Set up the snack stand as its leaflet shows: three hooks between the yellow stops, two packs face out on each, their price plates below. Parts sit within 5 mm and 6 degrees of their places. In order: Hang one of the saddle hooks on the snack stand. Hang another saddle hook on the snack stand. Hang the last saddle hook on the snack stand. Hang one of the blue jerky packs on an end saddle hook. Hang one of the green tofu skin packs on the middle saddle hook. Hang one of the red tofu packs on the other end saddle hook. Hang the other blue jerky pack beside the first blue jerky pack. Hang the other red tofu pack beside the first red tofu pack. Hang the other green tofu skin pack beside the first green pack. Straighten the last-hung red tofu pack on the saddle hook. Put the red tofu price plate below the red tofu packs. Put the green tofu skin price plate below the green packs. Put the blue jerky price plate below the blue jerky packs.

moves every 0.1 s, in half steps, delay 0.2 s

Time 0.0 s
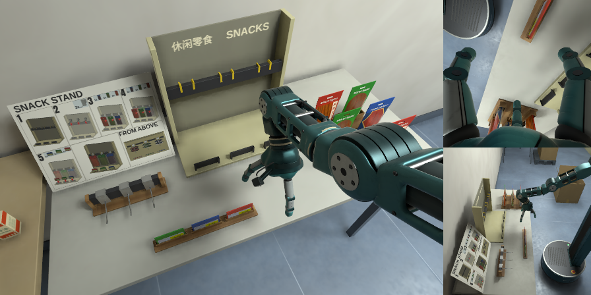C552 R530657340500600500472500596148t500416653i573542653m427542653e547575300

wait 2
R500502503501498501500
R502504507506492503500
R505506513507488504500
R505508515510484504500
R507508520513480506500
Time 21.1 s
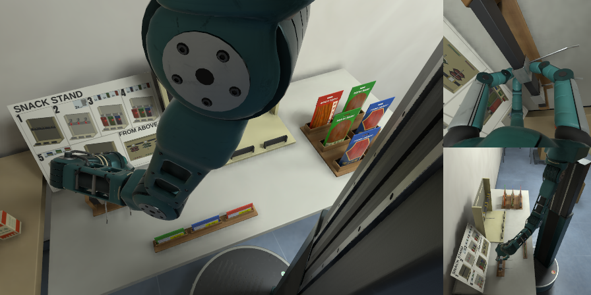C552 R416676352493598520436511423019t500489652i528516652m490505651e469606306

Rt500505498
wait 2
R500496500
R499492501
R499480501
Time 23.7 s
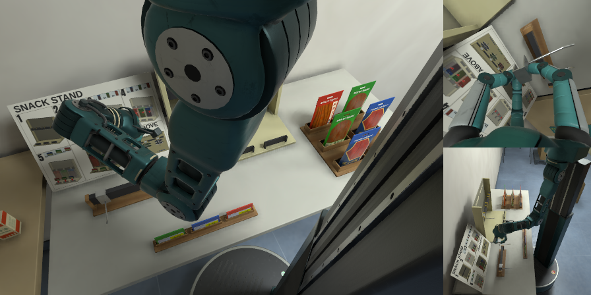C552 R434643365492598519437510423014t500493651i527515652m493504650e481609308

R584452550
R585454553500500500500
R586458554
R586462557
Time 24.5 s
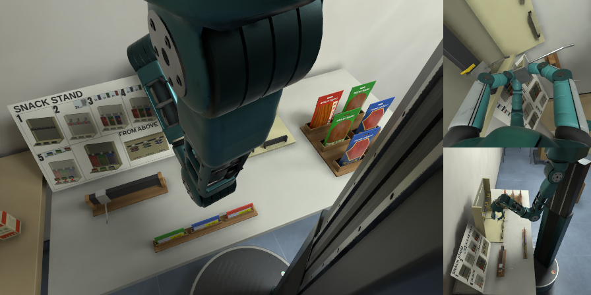C552 R472625389491598518436509424014t500493651i526515652m494504650e490609317

R577480576
R572484582
R561490588
R545496590501500501500
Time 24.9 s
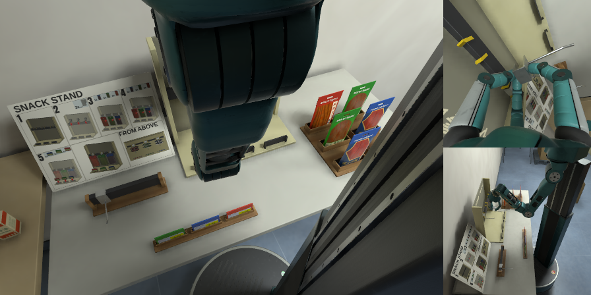C552 R489621405491598518436508424014t500493651i526515652m494504650e493605329

R525500577
R507500558
R497500530
R496500507
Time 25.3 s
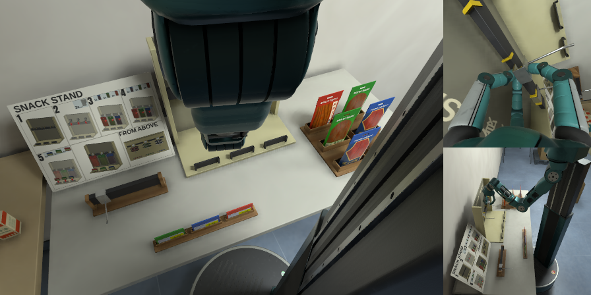C552 R496620421490598518436507424014t500493651i526515652m494504650e496599341

Rt500505497i487493495m506496496
Rt500504498i489494496m504498497
hold
hold
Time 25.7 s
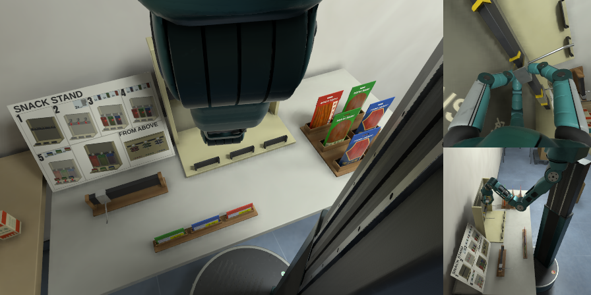C552 R496620422490598519435508424014t500493651i526515652m493504650e496599342

R500500500501500499500m505497498
R500502497504500493500
R498506496505500488500
R497504500
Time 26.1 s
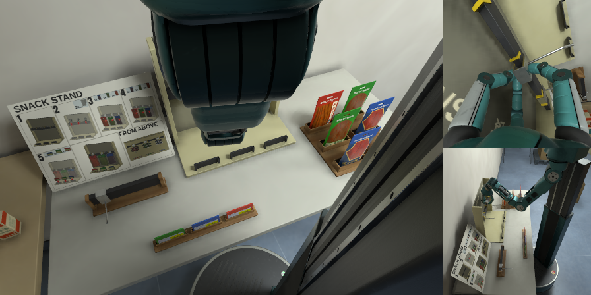C552 R496621422493598520436510424014t500493651i527515652m493504650e495600341

R496502507501500496500
R495502512
R495502512500500500500
R498500511
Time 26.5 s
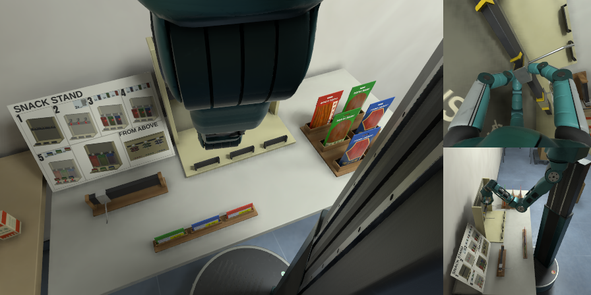C552 R495622423497598521436514424014t500493651i527515652m493504650e494600341

R499502507
R499506504
R499510504t500506497i487492496m507496496
R499512504t500507496i485491494m509495494
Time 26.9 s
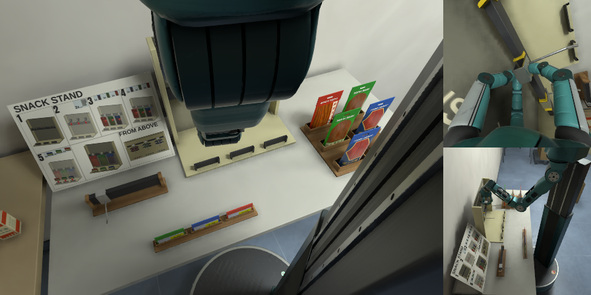C552 R495622425496598521436514424015t500492651i527515652m493504650e494599342

R499514501
R497514503
R497512503t500507496
R497510503
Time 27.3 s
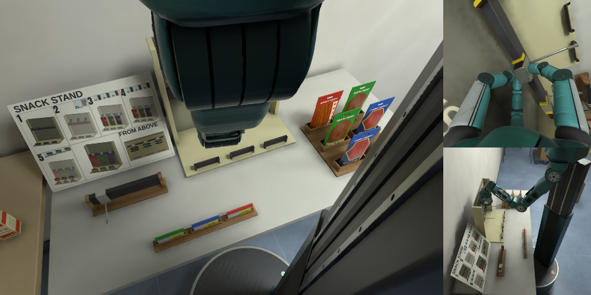C552 R495625425497598521436514424014t500493651i527515652m494504650e494600341

R497512503
R497514503
R497514503
R497514503
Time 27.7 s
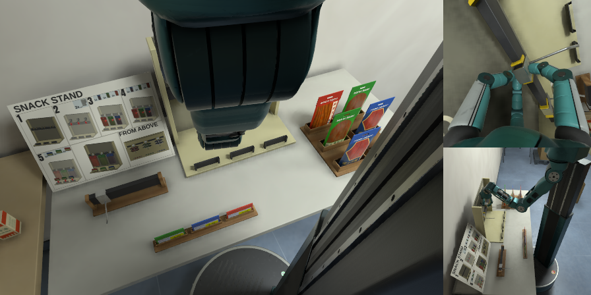C552 R495627425497598521436514424014t500493651i527515652m494504650e494600340

R499512501
hold
hold
Rt500506497i486492495m507496495
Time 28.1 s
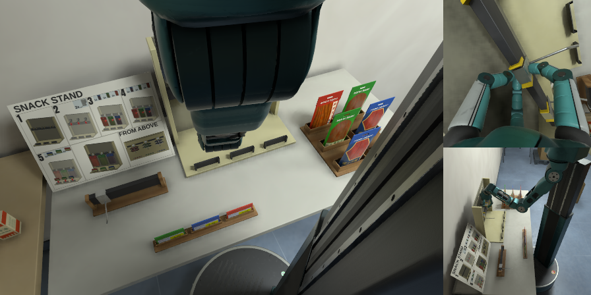C552 R495629425497598521436514424014t500493651i527515652m494504650e494600339

R499502504t500495500i492495497m497502499
Rt500480502i501501500m482510502
Rt500475502i506504501m474515503
Rt500474501i507504501m475514503
R499502501i506504500m486508501
Ri503502500
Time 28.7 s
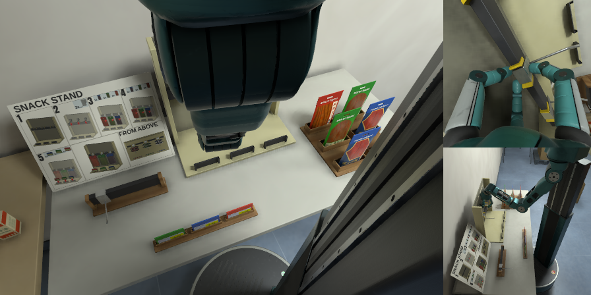C552 R495629425496598521436514424044t500472653i530517652m476514652e494600339

Rt500498500i501500500m495503500
R497490500
R497482500m496503500
R499474501
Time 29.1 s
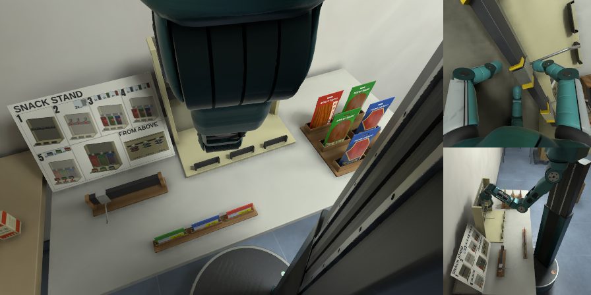C552 R495629425496598521436514424060t500461652i534520652m468518652e494601339

R496472499m496502500
R485472487m496502501
R470476467
R454482444499500501500m500500501
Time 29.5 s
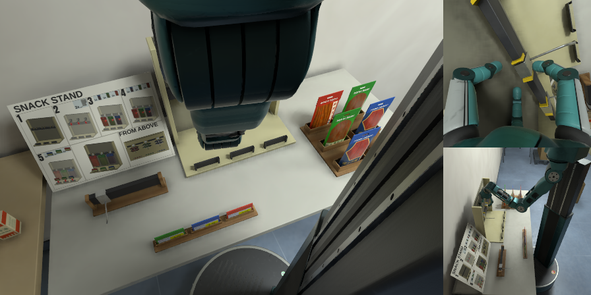C552 R494624424496598522437514424062t500461652i534520652m466520652e493600340

R441486428m502499500
R434494424499500501500
R430504425
R427516428499500501500
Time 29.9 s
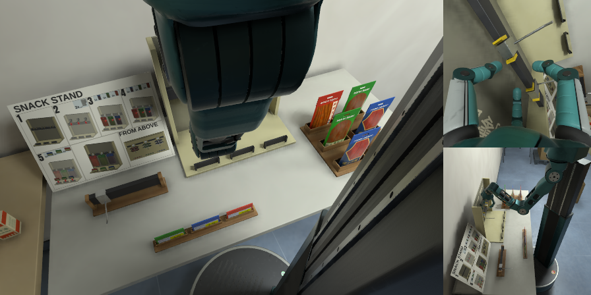C552 R483620412496597522436514424063t500461652i534520652m465520653e489604332

R425522431m501499500
R425526434497500503500
R425528434
R426534435
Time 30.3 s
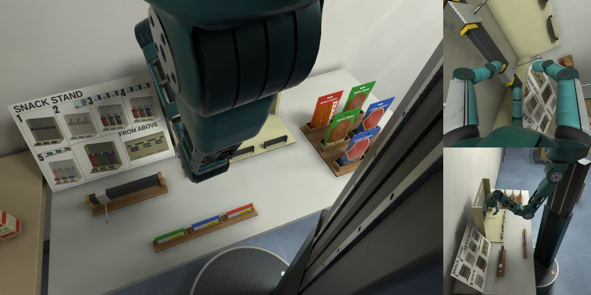C552 R467623397495597522436514424062t500461652i534520652m466520653e485607322

R426540438
R428544440499498501500
R428546440
R426548441
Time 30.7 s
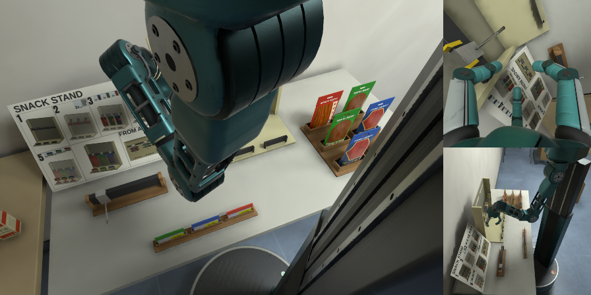C552 R450631384494597521436513424061t500461652i534520652m466519653e482608314

R427550444499500501500
R424552447
R421550447497500503500
R422550446
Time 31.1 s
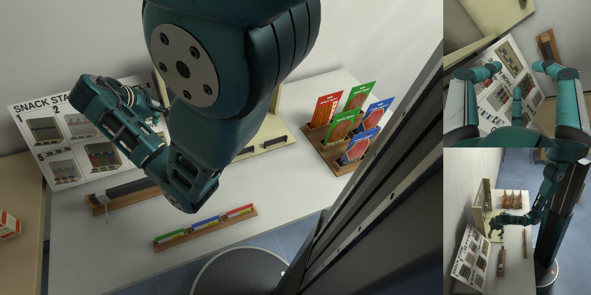C552 R434642371494598521436512424061t500461652i534520652m466519653e478608310

R425552445
R427552444
R428552442
R431548445
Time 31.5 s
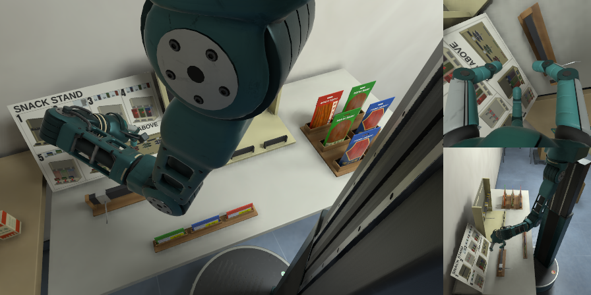C552 R417653360493598520436511424061t500461652i534520652m466519653e469606308

R433544449499498501500
R449538461
R468528473
R485514487
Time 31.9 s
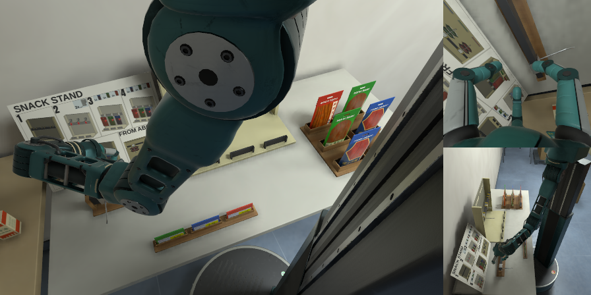C552 R402664348493598520437511423061t500461652i534520652m466519653e458601307

R496504496
hold
hold
R500520500
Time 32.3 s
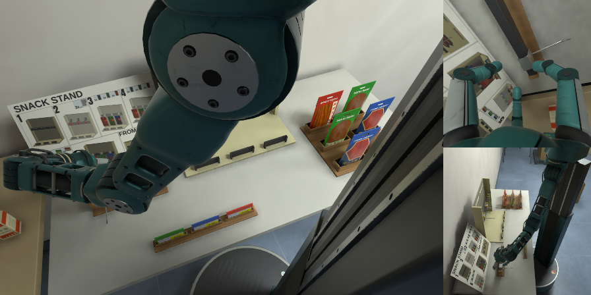C552 R399666346492598520437511423061t500461652i534520652m466519653e456599306

R499542499t500502500i498499500m503498500
R499546499t500508500i493496500m508495500
R500538500t500511500i490494500m511494500
R500522500t500511500i490494500m511494500
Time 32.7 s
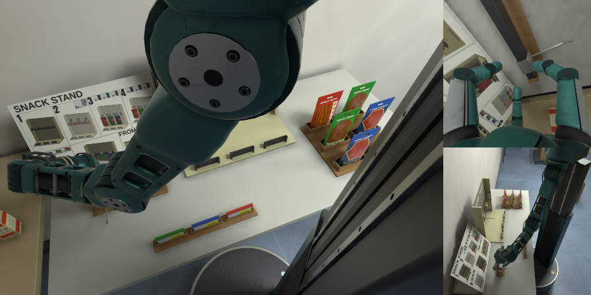C552 R399672346492598520437511423059t500462652i533519652m468519653e454598307

R500508500t500511500i501500500m511493500
Rt500511500m511493499
Rt500511500i502501499m512493499
Rt500511500m505497499
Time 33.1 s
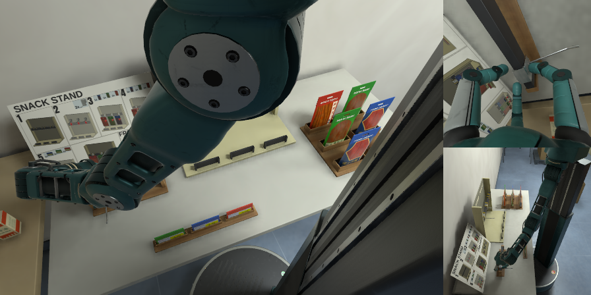C552 R399676345492598520437511423036t500476652i528516653m481511653e452597307

Rt500505500m505497500
Rt500502500m501500500
Rt500501499i495497499m504497498
Rt500506497i489493497m509495495
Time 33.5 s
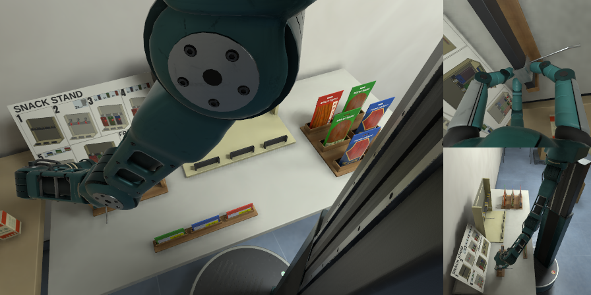C552 R399676346492598520437511423024t500487652i530517652m489506652e452597307

Rt500510495i484491495m513492492
hold
Rt500503499i490494497m506496497
Rt500503499
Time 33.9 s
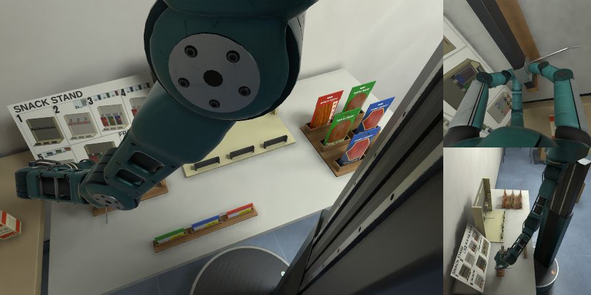C552 R399676346492598520437511423015t500492650i527516652m494504650e452597307

Rt500502499
R499498501
R499492501
R500478500
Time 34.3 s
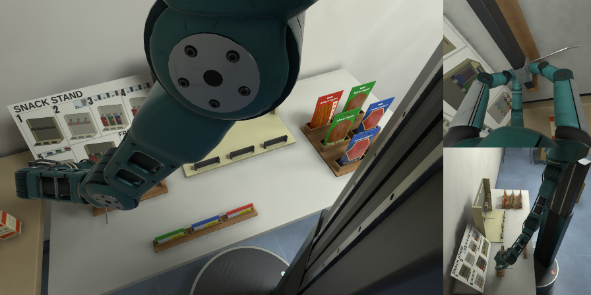C552 R399676346492598520437511423015t500491651i528516652m494504651e452597307

R501464501t500504498i488493496m507496496
R503450500t500505497i487492495m508495495
R501440499t500506497i486492495m510494494
R500444500
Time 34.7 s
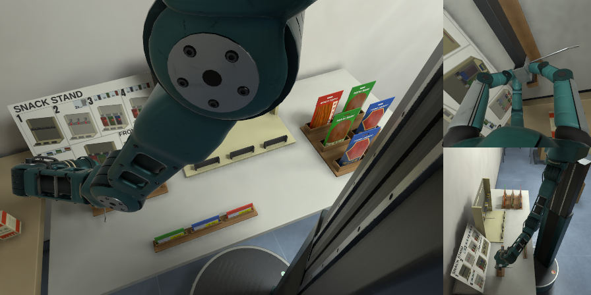C552 R399671346492598520437510423015t500491650i527516652m494504650e456599306

R499454501
R500474500t500504498i489493496m507496496
Rt500502499i491495497m505497497
Rt500503498i490494496m506497496
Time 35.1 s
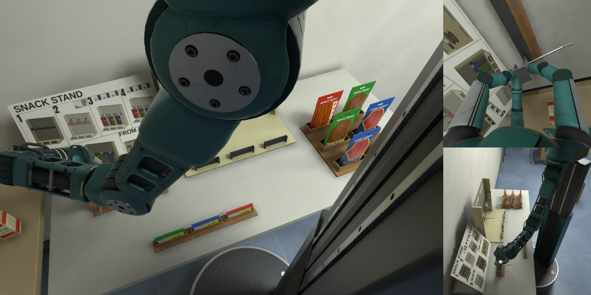C552 R399659346492598520437510423014t500492650i527515652m494503650e457600306

Rt500504498i488493496m507496496
R500498500t500505497i487492495m509495494
Rt500506497
R503498503
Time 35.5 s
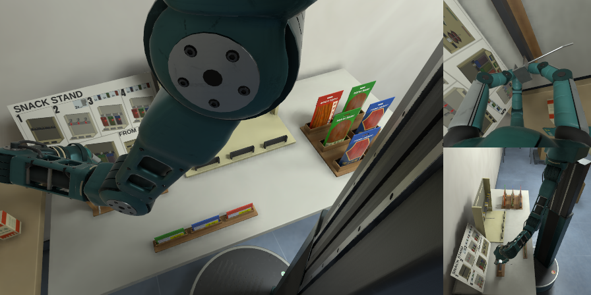C552 R399659345492598520437511423014t500492650i527515652m494503650e457600306

R513486515
R528470531t500505497
R547456546
R562446557
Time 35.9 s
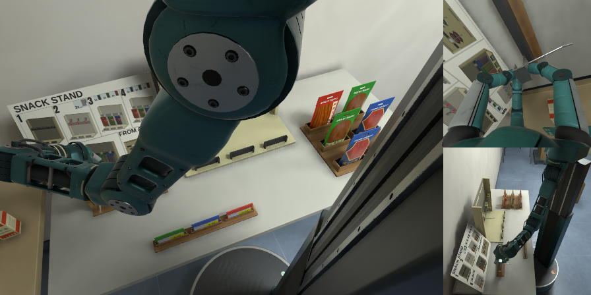C552 R401657348492598520437511423014t500492650i527515652m494503650e460601307

R571442562
R571442562501502499500
R572446560
R575448560
